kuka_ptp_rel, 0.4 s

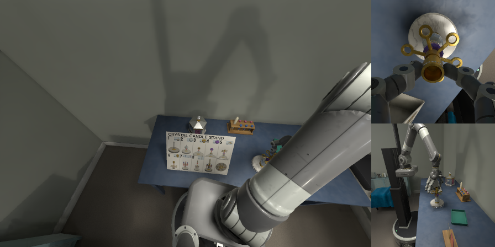R joints 22 26 -17 119 1 43 88, 430 -278 196, 0 0 -100, -84 -55 0, 25, tips 0 -26 175, 30 100 174, 0 22 177, -30 95 177. Torso joints 865. Base. Camera 11 175 905, 58 15 -80, 26 -97 0

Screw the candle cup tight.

PTP_REL {A1 -10.58, A2 1.99, A3 -12.33, A4 0.27, A5 8.84, A6 1.39, A7 38.03}
GRIP(10.1)
